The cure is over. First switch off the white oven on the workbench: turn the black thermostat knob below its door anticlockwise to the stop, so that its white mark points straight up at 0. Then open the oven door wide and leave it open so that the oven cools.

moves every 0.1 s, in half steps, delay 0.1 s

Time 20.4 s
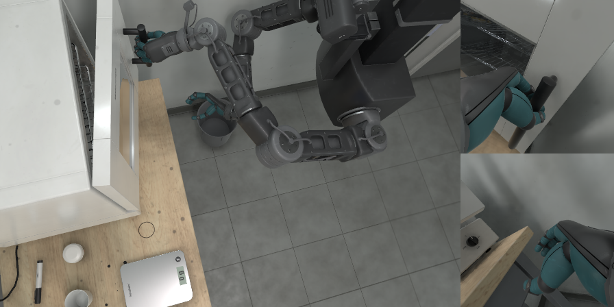C574 R496842389409529470466491594056t515511624i520582625m504582625r488583622e547805463 L462736399439556555567501574000t516462623i521451623m504444625r487439621e555727318

L606504475496536493500
L605504470496536493500
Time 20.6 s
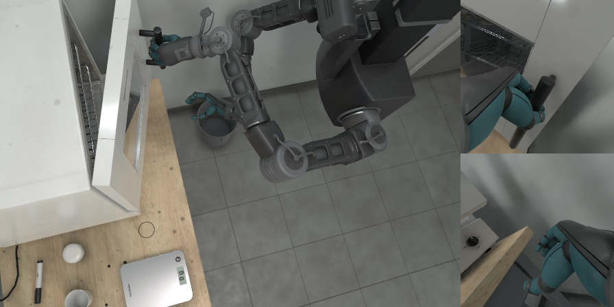C574 R496842389409529470466491594056t515511624i520582625m504582625r488583622e547805463 L473736397447558561576501565000t516462623i520451623m505445625r488439621e558728308

L605502464496536493500
L602502459495536495500
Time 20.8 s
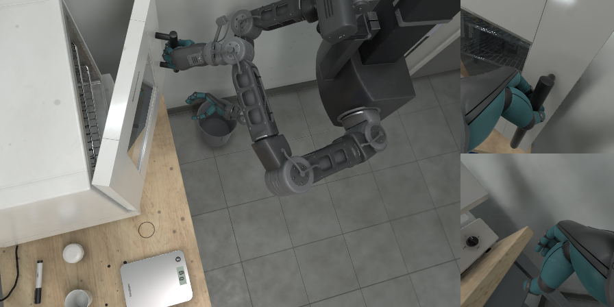C574 R496842389409529470466491594056t515511624i520582625m504582625r488583622e547805463 L487736394457561567585501553000t516462623i520451623m505445625r488439621e564730294

L599502454495536495500
L595502449497536495500m500510495
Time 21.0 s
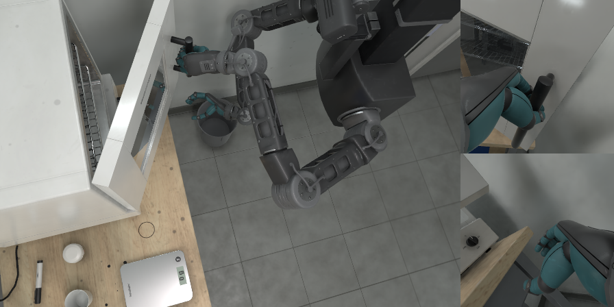C574 R496842389409529470466491594056t515511624i520582625m504582625r488583622e547805463 L495736391464562570589501545000t516462623i520451623m505445625r488439621e566731289

L594500444495536495500t501476490
L591500440495536495500
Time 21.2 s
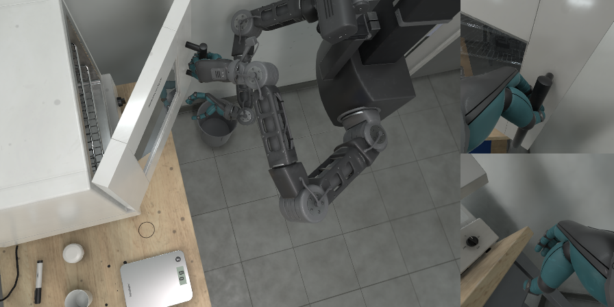C574 R496842389409529470466491594056t515511624i520582625m504582625r488583622e547805463 L505736387473563573594501534000t516462623i520451623m505445625r488439621e572734281

L588500435495536497500
L583498431497536497500t501476489i500508496m500510494
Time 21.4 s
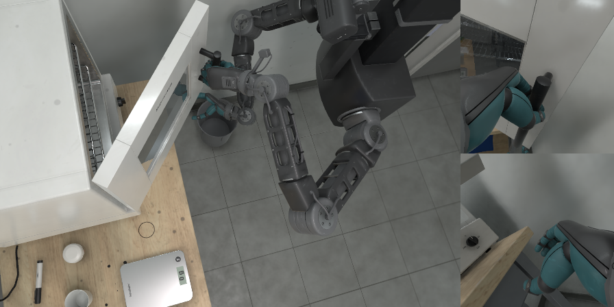C574 R496842389409529470466491594056t515511624i520582625m504582625r488583622e547805463 L517737380485566574598501519000t516462623i520451623m505445625r488439621e582738270

L580498426499536498500
L577496421501534498500
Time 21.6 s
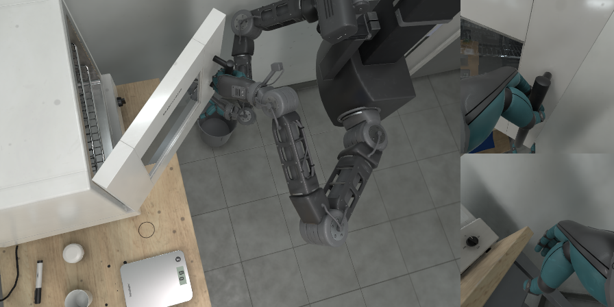C574 R497842389409529470466491594056t515511624i520582625m504582625r488583622e547805463 L523737375492567574599501510000t516462623i519451623m505445625r488439621e587740267

R499500498 L572496416501530498500i501507497
L567496412501526498500
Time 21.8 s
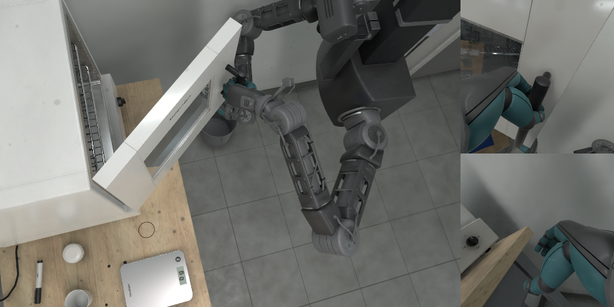C574 R497842389409529470466491594056t515511624i520582625m504582625r488583622e547805463 L532737368500567574600501499000t516462623i519451623m505445625r488439621e596744261

L564496409501522498500m500511494
L559494406501522498500i499506497
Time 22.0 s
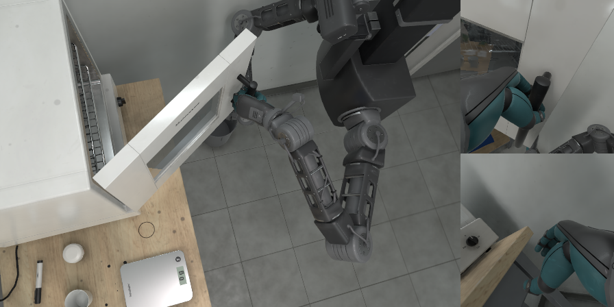C574 R497842389409529470466491594056t515511624i520582625m504582625r488583622e547805463 L541737358508567574599501489000t516461623i521452623m505444625r488439621e612748255

L554494401501520498500i499506498
L548494397501516498500t501477490r500506498
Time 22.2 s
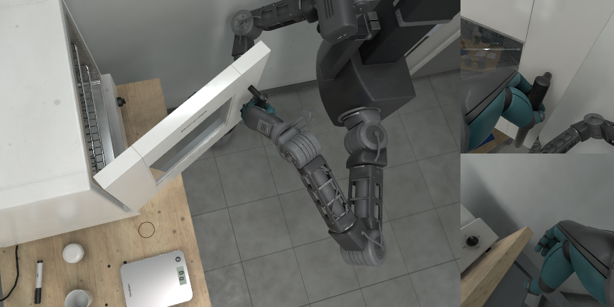C574 R497842389409529470466491594056t515511624i520582625m504582625r488583622e547805463 L548737349513567573598501482000t516461623i521451623m504445625r488439621e623750253

L545494394
L539494393i499506497
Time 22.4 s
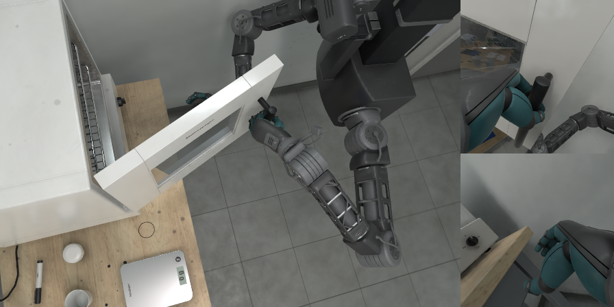C574 R497842389409529470466491594056t515511624i520582625m504582625r488583622e547805463 L552737342516567573598500478000t515462623i521451623m504445625r487439621e628751252

L534494389500502500500
L528494387
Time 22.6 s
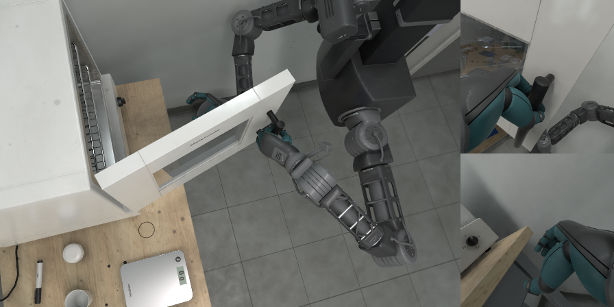C574 R497842389409529470466491594056t515511624i520582625m504582625r488583622e547805463 L557737332517567572597500478000t515461623i521452623m504445624r487439621e640751253

L523494386500498500500
L517494384498494499500
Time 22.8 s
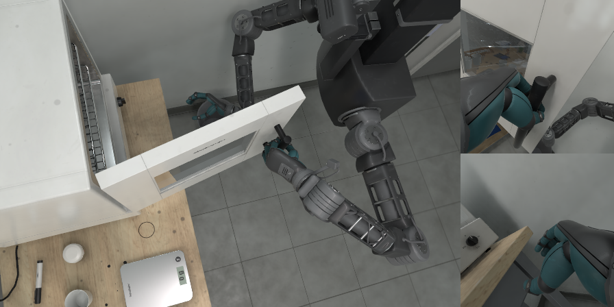C574 R497842389409529470466491594056t515511624i520582625m504582625r488583622e547805463 L561737322517567573597500477000t514461623i520452623m504446624r487439621e649751255

L513494381498492499500i500505498r501506498
L507496382498492499500t501488496i500502499m500504498r501503499
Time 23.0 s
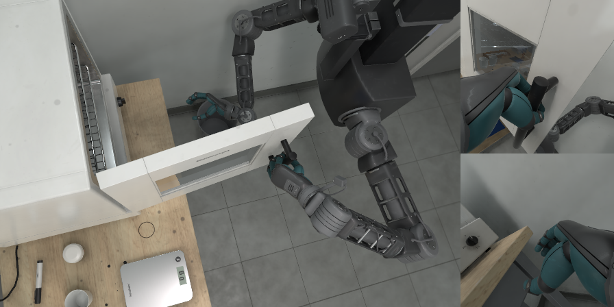C574 R497842389409529470466491594056t515511624i520582625m504582625r488583622e547805463 L564737312516567573598500479000t514461622i520452623m504448624r487439621e656751257

L503496389500492500500t500501500i499500500m500498501r500499500
L498496400498492499500t501503500i500498500m500496501r500497500
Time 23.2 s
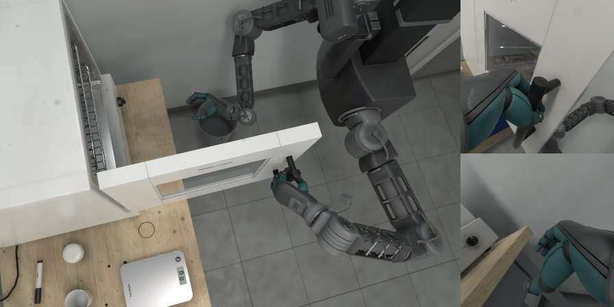C574 R497842389409529470466491594056t515511624i520582625m504582625r488583622e547805463 L565737301514567573598500481000t513462622i521452623m504448624r488439621e660751258

L496498414498494499500t501503500i500496500m500494500r499496500
L496498431498496499500t501499500i500498500m500498500r500498500
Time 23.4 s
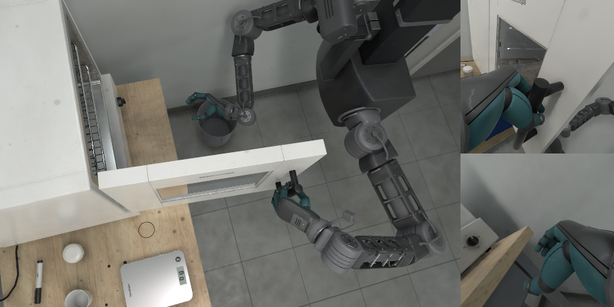C574 R496842389409529470466491594056t515511624i520582625m504582625r488583622e547805463 L565737291512567574599500484003t513466623i520451623m504445625r488438621e661751259

L496500445500496500500t500499499i500497500m500497500r500497500
L497498458t501505501i500489502m500493501r500497500
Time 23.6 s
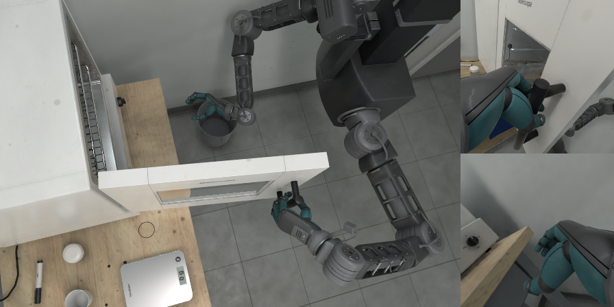C574 R496842389409529470466491594056t515511624i520582625m504582625r488583622e547805463 L565737285511567574599500485006t514467623i520449623m504443624r487436621e661751258

L498500470498498499500t501507501i501488502m500492501r500499500
L497500481t501512501i501485502m500489501r500495500
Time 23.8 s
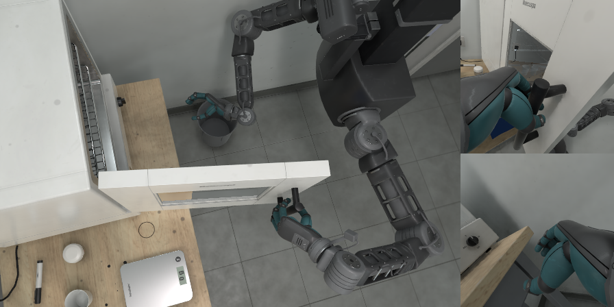C574 R496842389409529470466491594056t515511624i520582625m504582625r488583622e547805463 L565737281510567574599500486013t514469623i520443624m504439625r487434621e660751258

L497500487t501506500
L499500489t500508500i500488500m500490500r500491500
